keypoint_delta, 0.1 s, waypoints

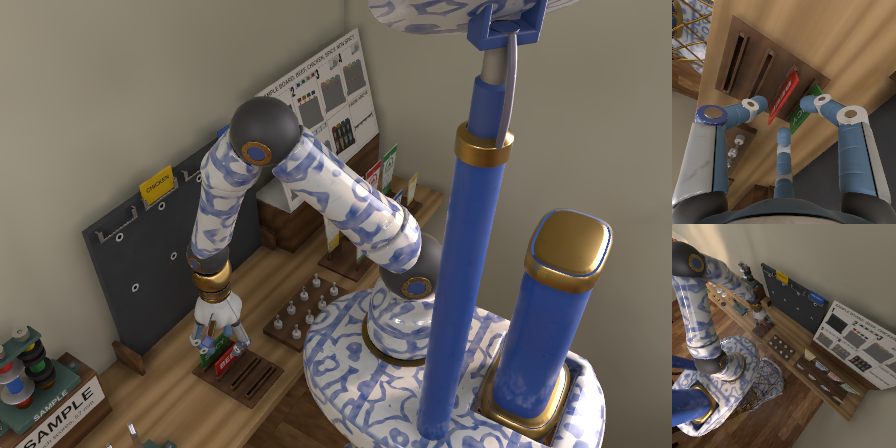R -228 1007 797, 0 100 0, -84 0 54, 44, tips 0 -30 146, 26 15 147, -26 15 147. Base. Camera 1088, 0 65 76, 100 0 0

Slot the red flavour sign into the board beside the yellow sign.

R500508500496501502504501497t500500500i500500500m499500500 B500500500
